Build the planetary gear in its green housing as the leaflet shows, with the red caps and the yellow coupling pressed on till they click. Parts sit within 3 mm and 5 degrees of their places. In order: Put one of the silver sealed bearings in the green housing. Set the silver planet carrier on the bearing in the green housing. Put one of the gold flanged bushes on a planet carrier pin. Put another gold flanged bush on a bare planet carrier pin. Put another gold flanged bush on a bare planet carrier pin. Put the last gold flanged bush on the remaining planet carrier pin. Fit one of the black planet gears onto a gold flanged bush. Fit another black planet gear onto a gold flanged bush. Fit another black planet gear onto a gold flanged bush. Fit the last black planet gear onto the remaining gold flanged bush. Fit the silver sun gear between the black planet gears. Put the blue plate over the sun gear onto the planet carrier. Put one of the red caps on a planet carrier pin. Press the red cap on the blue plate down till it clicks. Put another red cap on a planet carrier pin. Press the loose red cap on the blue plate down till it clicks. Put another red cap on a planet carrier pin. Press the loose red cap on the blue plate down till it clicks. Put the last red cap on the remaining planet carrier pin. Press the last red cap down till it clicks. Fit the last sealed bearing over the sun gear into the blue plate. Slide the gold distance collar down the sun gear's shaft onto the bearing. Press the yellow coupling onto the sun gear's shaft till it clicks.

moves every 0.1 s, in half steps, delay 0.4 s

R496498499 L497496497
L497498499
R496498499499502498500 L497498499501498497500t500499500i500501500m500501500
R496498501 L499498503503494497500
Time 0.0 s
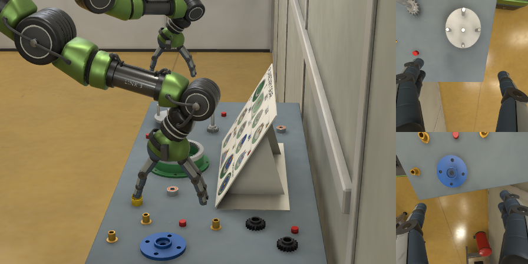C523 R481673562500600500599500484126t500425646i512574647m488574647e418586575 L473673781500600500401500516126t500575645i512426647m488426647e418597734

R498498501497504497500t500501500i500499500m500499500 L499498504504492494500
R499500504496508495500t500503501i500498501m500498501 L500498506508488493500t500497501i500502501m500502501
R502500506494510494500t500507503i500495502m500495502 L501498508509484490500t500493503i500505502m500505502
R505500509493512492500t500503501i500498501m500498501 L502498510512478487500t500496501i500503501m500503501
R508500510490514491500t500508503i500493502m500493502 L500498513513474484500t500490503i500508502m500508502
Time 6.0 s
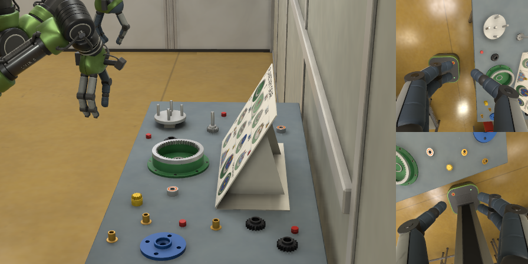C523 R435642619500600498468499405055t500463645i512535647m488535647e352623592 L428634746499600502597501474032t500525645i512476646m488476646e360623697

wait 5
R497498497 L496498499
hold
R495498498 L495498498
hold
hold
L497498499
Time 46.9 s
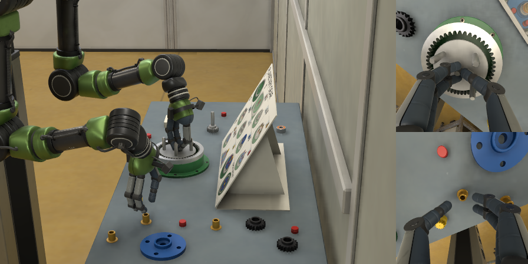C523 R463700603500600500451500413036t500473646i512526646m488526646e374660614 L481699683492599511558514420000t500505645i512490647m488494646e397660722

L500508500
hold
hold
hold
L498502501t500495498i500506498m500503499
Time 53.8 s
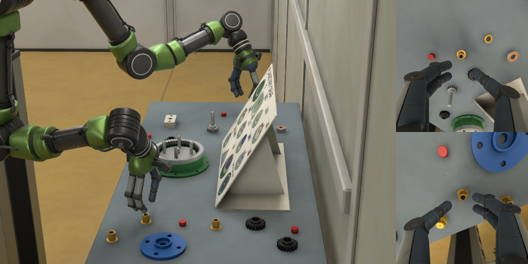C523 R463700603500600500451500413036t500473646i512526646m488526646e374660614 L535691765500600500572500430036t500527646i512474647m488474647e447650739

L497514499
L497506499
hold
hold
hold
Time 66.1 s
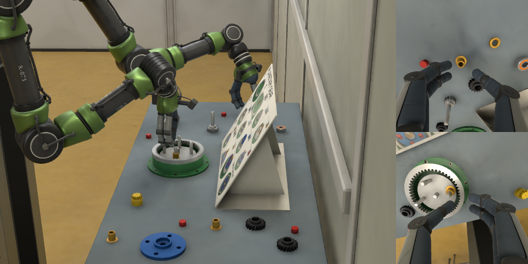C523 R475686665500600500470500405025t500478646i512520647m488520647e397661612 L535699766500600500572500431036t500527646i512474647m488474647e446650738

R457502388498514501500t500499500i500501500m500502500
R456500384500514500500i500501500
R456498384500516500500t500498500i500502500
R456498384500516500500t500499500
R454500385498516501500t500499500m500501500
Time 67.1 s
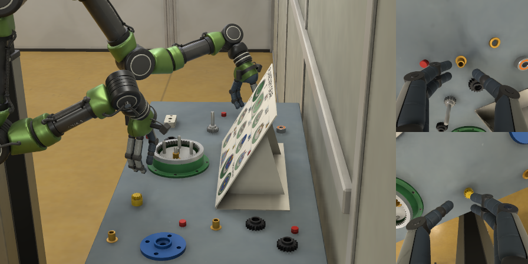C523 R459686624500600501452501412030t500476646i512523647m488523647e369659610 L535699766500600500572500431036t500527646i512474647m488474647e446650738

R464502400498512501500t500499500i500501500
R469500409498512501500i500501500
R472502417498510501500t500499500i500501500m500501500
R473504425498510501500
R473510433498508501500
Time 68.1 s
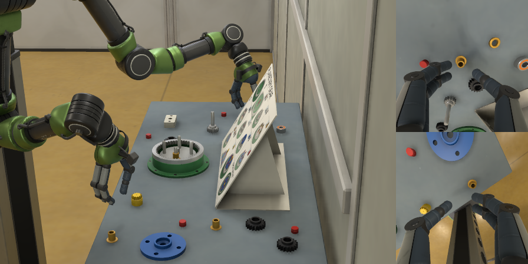C523 R446687588500600501438501421035t500473646i512525647m488525647e370658625 L535699766500600500572500431036t500527646i512474647m488474647e446650738

R494542496
R495532498
R497522499
hold
hold
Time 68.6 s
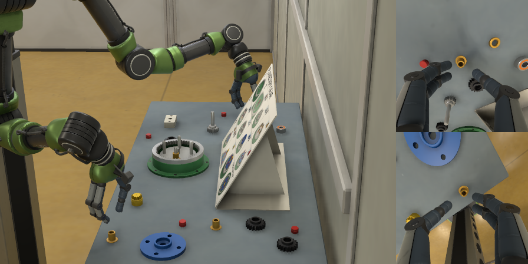C523 R444697584500600500437500422035t500473646i512526647m488525647e370657627 L535699766500600500572500431036t500527646i512474647m488474647e446650738

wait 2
L499504498
L502512499
L502520499
L502522499
L500524500
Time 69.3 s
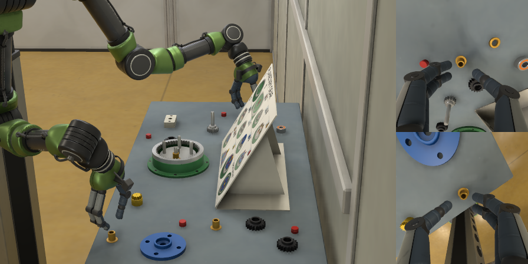C523 R444700584500600500437500422035t500473646i512526647m488525647e370657627 L535699766500600500572500431036t500527646i512474647m488474647e446650738

L500524500
L500524500
L500524500
L497520499
L497516499499500498500
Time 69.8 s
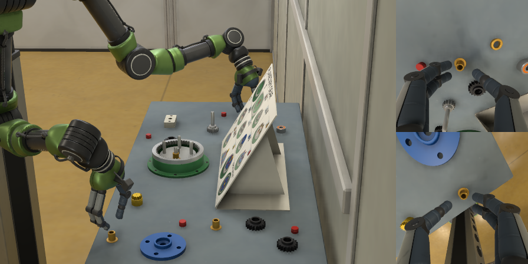C523 R444700584500600500437500422035t500473646i512526647m488525647e369657627 L536703766500600500572500431036t500527646i512474647m488474647e446650738

L497510499
hold
hold
hold
Lt500495500i500505500m500505500
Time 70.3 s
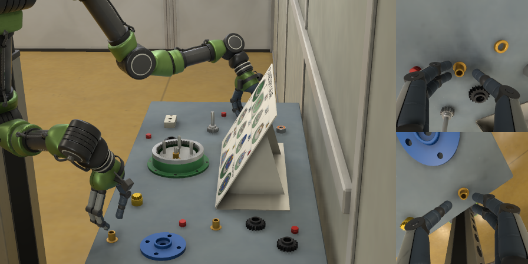C523 R444700584500600500437500422035t500473646i512526647m488525647e370657627 L536708766500600500572500431036t500527646i512474647m488474647e446650738

Li500506500m500506500
Lt500495500m500506500
Lt500494500i500506500m500506500
Lt500495500i500506500m500506500
Lt500494500i500506500m500506500
Lt500494500i500506500m500506500
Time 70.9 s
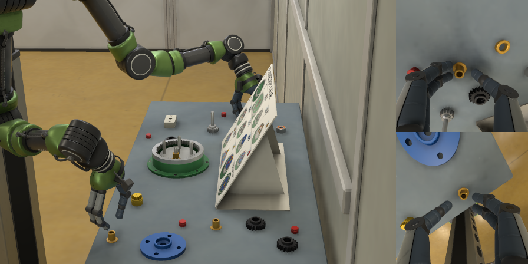C523 R444700584500600500437500422035t500473646i512526647m488525647e370657627 L536709766500600500572499431029t500524646i512477647m488478647e446650738

Lt500495500i500506500m500506500
Lt500494500i500506500m500507500
Lt500500499i500506499m500501499
Lt500496498i500503498m500504498
Lt500493497i500504498m500507497
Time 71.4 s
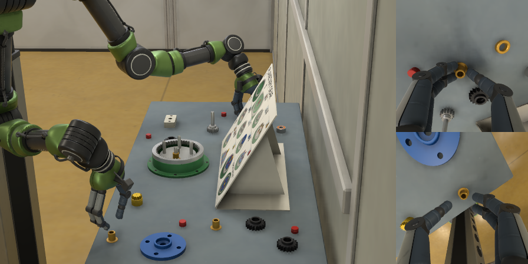C523 R444700584500600500437500422035t500473646i512526647m488525647e370657627 L536709766500600500572499431014t500516646i512485647m488485647e446650738

Lt500491497i500504498
Lt500493498i500504499m500506498
hold
Li500504498
Li500505498
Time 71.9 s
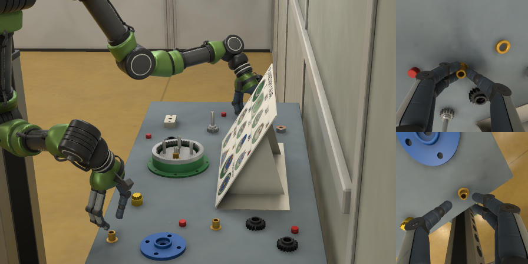C523 R444700584500600500437500422035t500473646i512526647m488525647e370657627 L536709766500600500572500431009t500514646i512489647m488488647e446650738

hold
Lt500493497
L497494499
L497486499m500507497
L497472499
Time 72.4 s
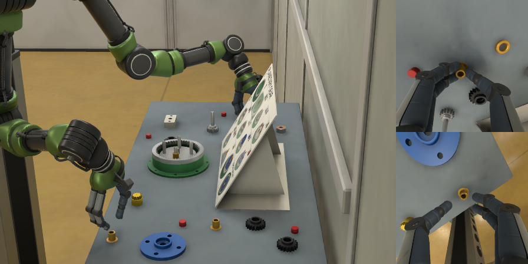C523 R444700584500600500437500422035t500473646i512526647m488525647e370657627 L536709766500600500572499431009t500514646i512489647m488488647e446650738

L497456499
L497444499
L499434498t500492497
L499428496
L495424493i500506497
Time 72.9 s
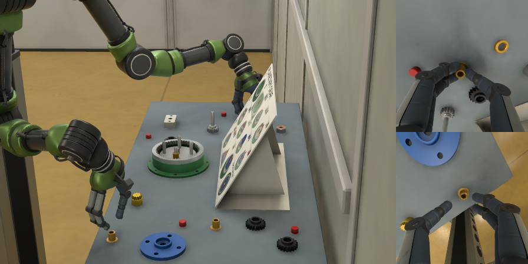C523 R444700584500600500437500422035t500473646i512526647m488525647e370657627 L536707766501600500572499431008t500513645i512489647m488488647e446650738

L489424487
L481428477500502500500m500508497
L472440463i500506498
L460458449500504500500
L452476439501504502500
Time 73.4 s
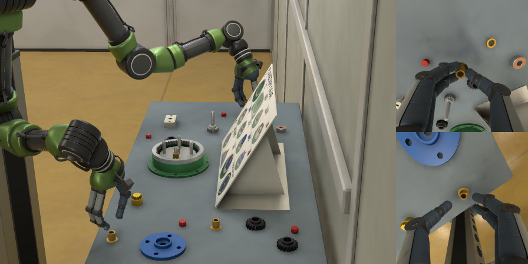C523 R444700584500600500437500422035t500473646i512526647m488525647e369657627 L536695766501600500572499431008t500513645i512489647m488488647e447650738

L443488431501506502500
L438494423
L431496417498506501500
L427496410498506501500
L425496406498508501500
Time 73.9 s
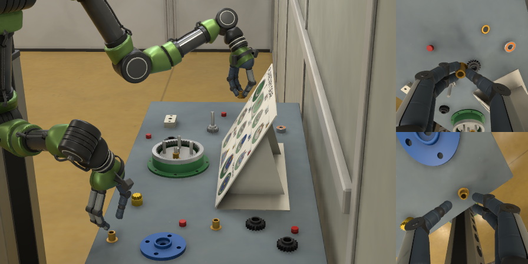C523 R444700584500600500437500422035t500473646i512526647m488525647e369657627 L529684757501600500571500429008t500513645i512489646m488488647e441653734

L426498403500508500500
L427498405500508500500
L427498405
L427498405498506501500
L427500405498506501500
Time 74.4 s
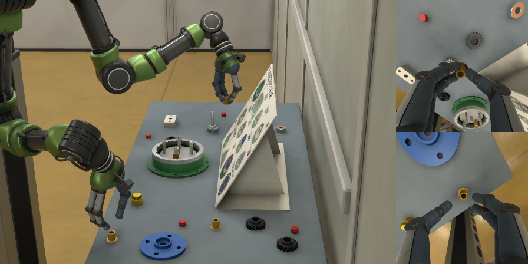C523 R444700584500600500437500422035t500473646i512526647m488525647e370657627 L516684740501600500567500426008t500513645i512489646m488488647e426659725

L430500406498508501500
L432500412
L436498419498506501500
L442498428
L450498438500504500500
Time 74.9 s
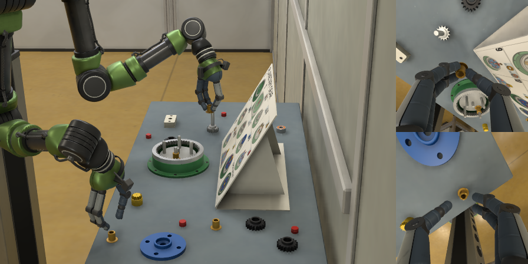C523 R444700583500600500437500422035t500473646i512526647m488525647e370657627 L502684721501600500564500423008t500513645i512489646m488488647e411661719

L457498446500504500500
L464498454500504500500
L470500458
L472500463
L472502465498502501500
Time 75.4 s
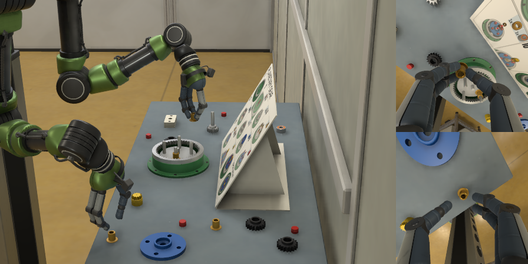C523 R444700583500600500437500422035t500473646i512526647m488525647e370657627 L491684707500600500562500421008t500513645i512489646m488488647e401661718

L473504467498504501500
L476508470
L478514476
L483518483
L490520489
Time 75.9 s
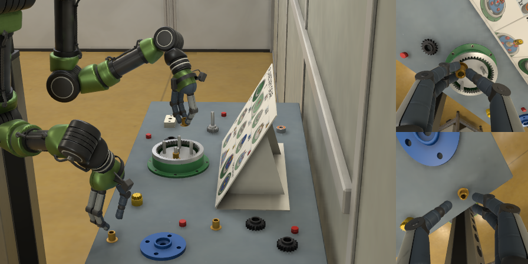C523 R444700583500600500437500422035t500473646i512526647m488525647e370657627 L484684698500600500560500420008t500513645i512489646m488488647e394660719

L494516496
L497510499
hold
hold
hold
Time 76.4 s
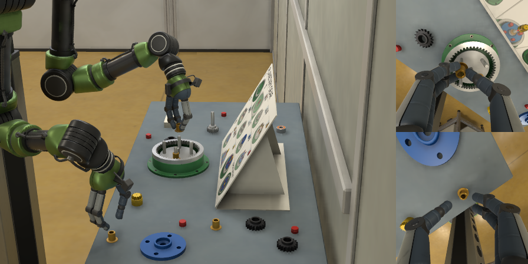C523 R444700583500600500437500422035t500473646i512526647m488525647e370657627 L481687694500600500559500419008t500513645i512489646m488488647e390659720

hold
hold
L500500500
L501500502
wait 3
L496504501
L496510501
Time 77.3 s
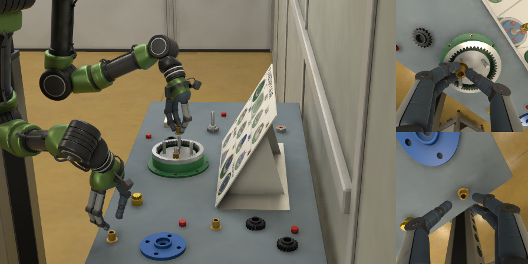C523 R444700583500600500437500422035t500473646i512526647m488525647e370657627 L481688694500600500559500419008t500513645i512489646m488488647e390659720

L496516501
L498518501
L498518501
L497518499
L497518499
L498520501
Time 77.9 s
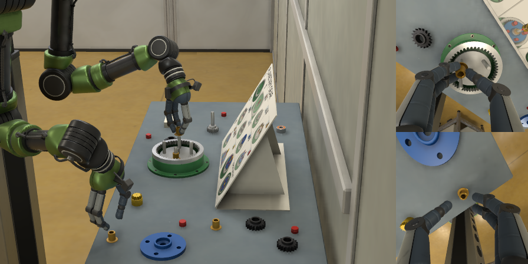C523 R444700583500600500437500422035t500473646i512526647m488525647e370657627 L481689694500600500559500419008t500513645i512489646m488488647e390659721

L498522501
L498522501
L498520501
L498518501
hold
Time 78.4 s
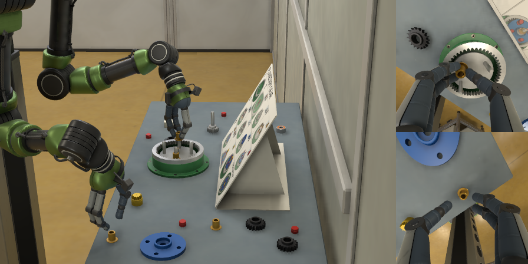C523 R444700583500600500437500422035t500473646i512526647m488525647e370657627 L481694694500600500559500419008t500513645i512489646m488488647e388659721

L498506501
hold
hold
hold
Lt500494498i500504499m500506498
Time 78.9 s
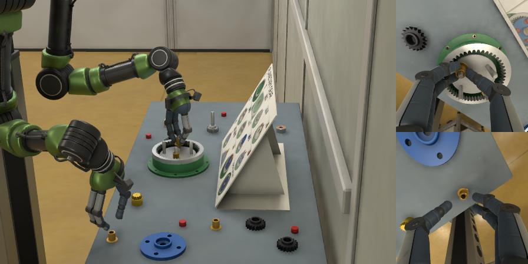C523 R444700583500600500437500422035t500473646i512526647m488525647e370657627 L481697694500600500559500419008t500513645i512489646m488488647e387659721

Lt500498499i500501499m500502499
Lt500501500i500499500m500499500
Lt500502500i500498500m500498500
Lt500503500i500497500m500497500
Lt500504500i500496500m500496500
Lt500506500i500494500m500494500
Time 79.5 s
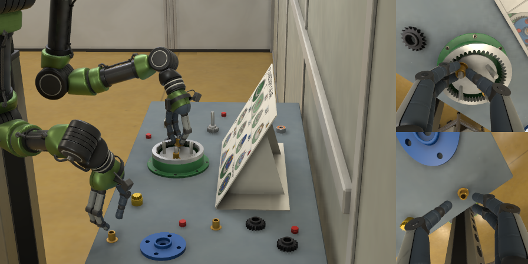C523 R444700583500600500437500422035t500473646i512526647m488525647e370657627 L481698694500600500559500419009t500514645i512488647m488487647e387659721

Lt500504500
Lt500502500m500497499
hold
L498498501
L498492501
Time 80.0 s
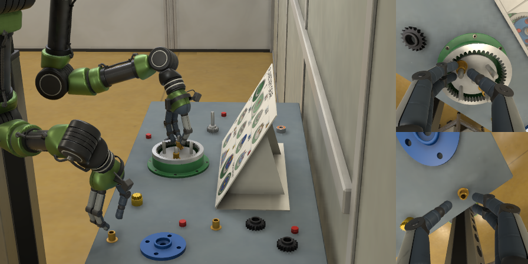C523 R444700583500600500437500422035t500473646i512526647m488525647e370657627 L481698694500600500559500419020t500520645i512483647m488482647e387659721

L497482499
L497468499
L497456499
L499448504
L504446511t500501500i500499500m500499500
L511454524
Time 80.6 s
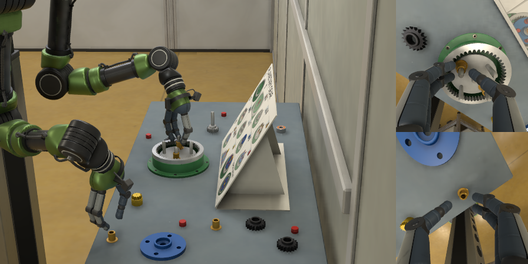C523 R444700583500600500437500422035t500473646i512526647m488525647e370657627 L481697694500600500559500419023t500521645i512481647m488480646e387659721

L517466534500498500500t500502500i500498500m500498500
L520478544
L522486549500496500500t500502500i500497500m500498500
L524492555502496499500t500502500i500498500
L526494561502496499500t500503500i500497500m500497500
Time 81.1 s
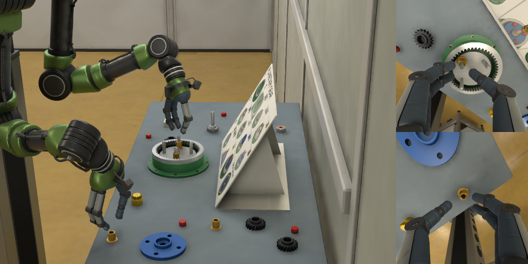C523 R444700583500600500437500422035t500473646i512526647m488525647e370657627 L481687696500600499559499419024t500521646i512480647m488480646e390659720

L532496571502496499500
L538496582500494500500t500504500i500496500m500496500
L543496589500494500500
L547496589500494500500t500504500i500496500m500496500
L553496587502494499500
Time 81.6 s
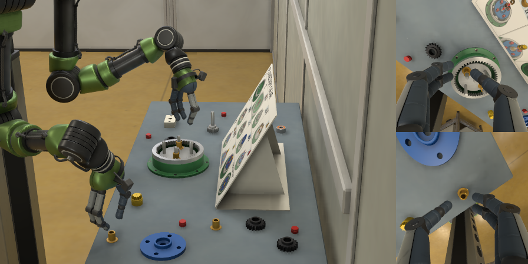C523 R444700583500600500437500422035t500473646i512526647m488525647e370657627 L486684705500600500561499420030t500524646i512477647m488477646e395660718

L560498582502492499500t500504500i500496500m500496500
L568498575502492499500
L574498569500492500500t500503500i500496500m500496500
L578498561500494500500t500503500
L579498554502494499500t500504500i500496500m500496500
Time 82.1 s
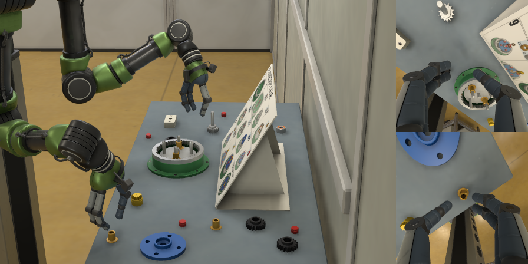C523 R444700583500600500437500422035t500473646i512526647m488525647e370657627 L496684723500600499564499423040t500529646i512472647m488472646e409661719

L576500545502494499500t500503500
L573500537502494499500t500503500i500497500m500497500
L564502530
L556502524499496498500t500502500i500498500m500498500
L544502520499496498500
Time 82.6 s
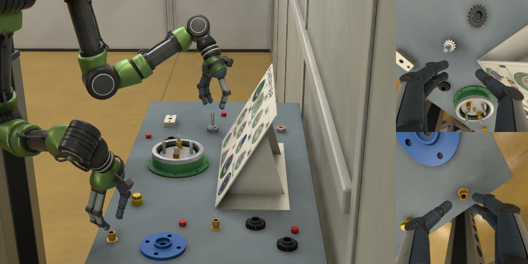C523 R444700584500600500437500422035t500473646i512526647m488525647e370657627 L511684736500600499568500426050t500534646i512467647m488467646e425659724

L536500517t500502500i500498500m500498500
L530500512502496499500t500501500
L529498511t500501500i500498500m500498500
L529500509t500501500
L529500511500498500500t500502500
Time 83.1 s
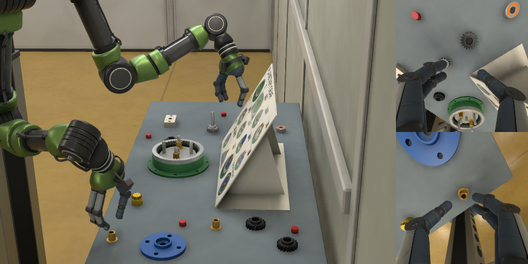C523 R444700584500600500437500422035t500473646i512526647m488525647e370657627 L524685742500600499570499429055t500537646i512465647m488465646e435656728

L528504511
L525508510500498500500t500501500
L518510508
L510514505
hold
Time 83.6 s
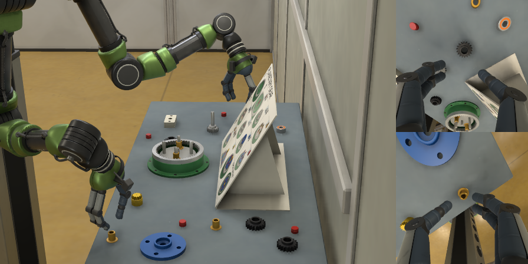C523 R444700584500600500437500422035t500473646i512526647m488525647e370657627 L529685744500600500571500430058t500538646i512463647m488463646e439655729

L500506500
hold
hold
L497498499
hold
